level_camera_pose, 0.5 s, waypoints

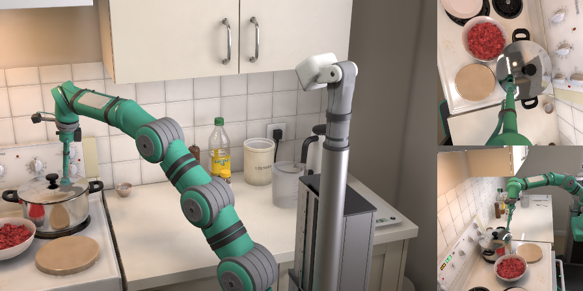R -501 764 1578, -17 97 14, -28 -19 94, 40. Camera 952, 0 37 93, 100 0 0
R375691644483597514472481594040

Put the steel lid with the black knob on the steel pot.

R385680629483598514471481594040
